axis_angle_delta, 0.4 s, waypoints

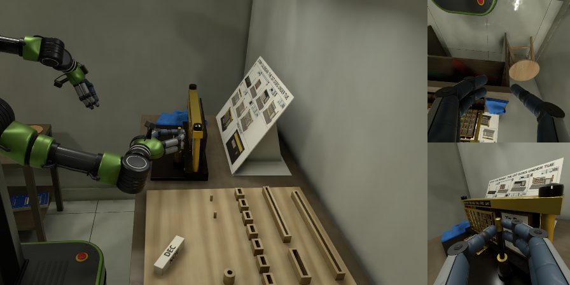R 515 -43 921, 74 67 0, 67 -74 -4, 5, tips 0 -11 145, 12 11 147, -12 12 146. L 227 295 882, 48 -1 -88, 1 100 -1, 39, tips 0 29 145, 12 -28 146, -12 -28 147. Base. Camera 452 -999 1423, 16 86 -48, 99 -14 7

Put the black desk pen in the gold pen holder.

right position: 0.0 0.0 0.0; rotation: -0.43 0.90 0.00 0.2; gripper: 0.7; thumb: 0.0 -0.2 0.0; index: 0.0 0.1 0.0; middle: 0.0 0.2 0.0
left position: 0.1 -0.1 0.0; rotation: -0.08 1.00 0.00 0.1; gripper: 3.9; thumb: 0.0 -0.1 0.0; index: 0.0 0.1 0.0; middle: 0.0 0.0 -0.1
base: 0.0 0.0 0.0
